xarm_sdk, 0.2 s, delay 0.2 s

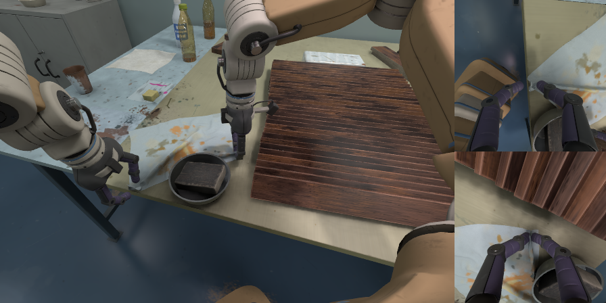R 429 -242 796, 0 0 -100, -94 34 0, 0, tips 0 -6 146, 0 7 146. L 445 23 805, 19 -16 -97, 68 -69 24, 22, tips 0 19 146, 0 -19 147. Camera 118 -40 1179, 61 -34 -72, -48 -88 0
right.set_servo_cartesian([428.9, -241.8, 796.0, 179.9, 0.1, -110.0])
right.set_gripper_position(0)
right.move_thumb(0.0, -6.5, 146.0)
right.move_index(0.0, 7.5, 146.3)
left.set_servo_cartesian([444.6, 22.9, 804.6, 166.0, -1.3, 44.9])
left.set_gripper_position(147)
left.move_thumb(0.0, 19.2, 146.0)
left.move_index(0.0, -19.3, 146.9)

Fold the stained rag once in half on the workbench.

right.set_servo_cartesian([428.8, -242.0, 794.0, 179.8, 0.1, -110.0])
right.set_gripper_position(3)
right.move_thumb(0.0, 26.8, 122.4)
right.move_index(0.0, -38.7, 109.0)
left.set_servo_cartesian([444.9, 22.9, 804.8, 166.0, -1.3, 45.0])
left.set_gripper_position(67)
left.move_thumb(0.0, 14.2, 146.0)
left.move_index(0.0, -13.3, 146.9)
